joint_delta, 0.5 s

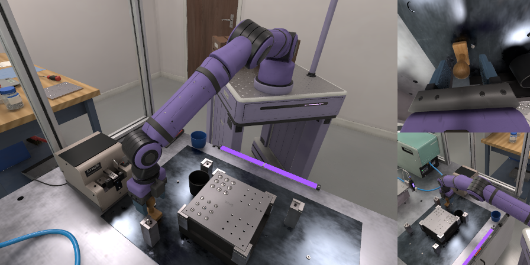R joints 39 74 -25 52 28 58 73, 772 -690 59, 0 0 -100, -71 71 0, 60. Camera 1199 -633 573, -81 15 -56, 18 98 1

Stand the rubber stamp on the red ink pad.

R502509499485500506507484
